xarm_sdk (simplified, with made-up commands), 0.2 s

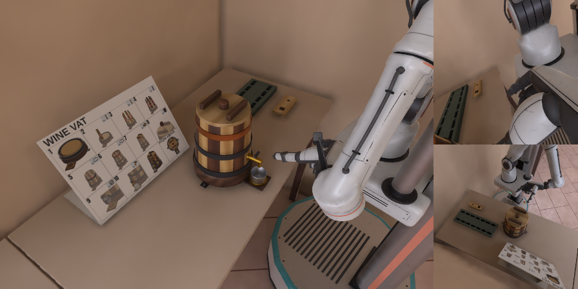R 204 261 940, 83 -20 -52, -28 -96 -8, 90, tips 21 -9 177, 21 142 178, 9 62 106, -14 57 93, -30 55 85. Camera -69 865 1533, 53 -51 -68, -69 -72 0
arm.set_servo_cartesian([204.5, 260.8, 939.8, -171.4, -58.4, -23.4])
arm.set_gripper_position(560)
arm.move_thumb(21.3, -9.2, 176.6)
arm.move_index(21.4, 141.6, 178.1)
arm.move_middle(9.0, 62.1, 105.7)
arm.move_ring(-14.0, 57.3, 93.5)
arm.move_little(-30.1, 55.4, 84.5)

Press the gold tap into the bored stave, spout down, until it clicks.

finish()
